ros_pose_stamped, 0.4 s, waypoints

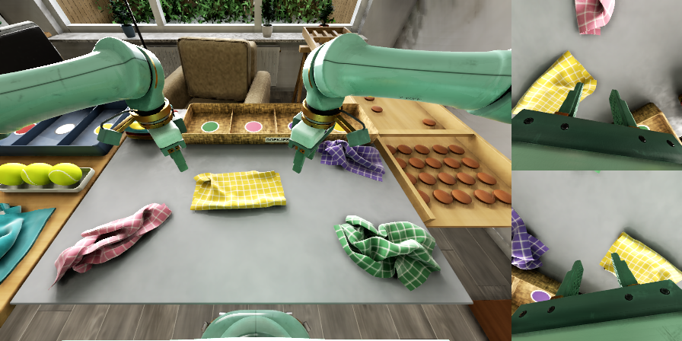R 499 -121 887, 0 0 -100, -75 66 0, 49. L 507 197 881, 0 0 -100, 78 62 1, 46. Base. Head 0 52. Camera 216 0 1205, 62 0 -78, 0 -100 0
right_pose: {position: {x: 0.4987, y: -0.1206, z: 0.8875}, orientation: {x: -0.411, y: 0.911, z: 0.000, w: 0.000}}
right_gripper: {position: 0.0493}
left_pose: {position: {x: 0.5075, y: 0.1971, z: 0.8814}, orientation: {x: 0.435, y: 0.900, z: 0.002, w: 0.001}}
left_gripper: {position: 0.0461}
base: {forward: 0.0000, left: 0.0000, turn_left: 0.000}
head: {pan: -0.002, tilt: 0.901}

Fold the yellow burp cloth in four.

right_pose: {position: {x: 0.4942, y: -0.1014, z: 0.8632}, orientation: {x: -0.290, y: 0.957, z: 0.008, w: -0.001}}
right_gripper: {position: 0.0484}
left_pose: {position: {x: 0.5074, y: 0.1972, z: 0.8815}, orientation: {x: 0.436, y: 0.900, z: 0.002, w: 0.001}}
head: {pan: -0.003, tilt: 0.900}
